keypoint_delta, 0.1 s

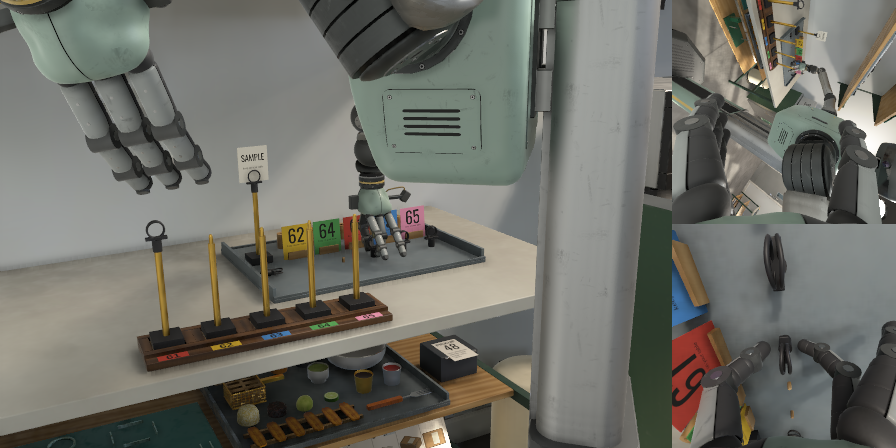R 72 496 1574, 0 100 0, 42 -1 -91, 31, tips 0 -25 145, 23 102 129, 0 24 146, -23 102 129. L -132 32 532, 18 47 86, -9 -87 49, 126, tips 0 76 145, 23 -74 147, 0 -74 147, -23 -74 147. Base. Camera 527, -1 27 96, 100 3 0

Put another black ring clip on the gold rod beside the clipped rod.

R500502498505499492497499509t500505500i500500500m500495500r500499500 L500500500i500500500m500500500r500500500 B500500500
